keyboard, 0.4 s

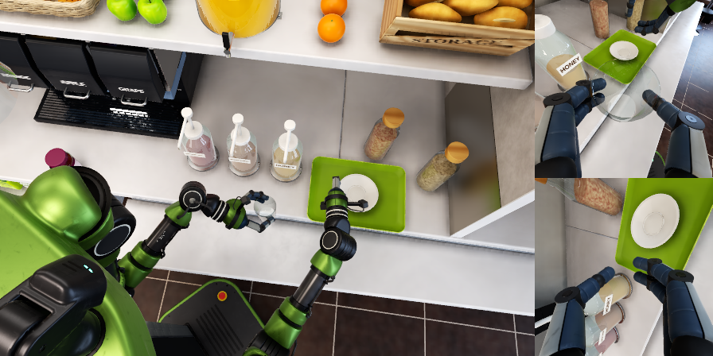R 217 1114 417, 22 74 64, 17 61 -77, 25, tips 0 -21 145, 12 21 147, -12 21 147. L -10 1108 353, 78 54 30, 36 -1 -93, 51, tips 0 35 145, 12 -32 147, -12 -34 147. Camera 1402, -1 92 38, 100 1 0

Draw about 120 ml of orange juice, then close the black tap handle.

R> a52 r74 w30 i1 q8 l8 L> a4 r68 w63 q1 x15
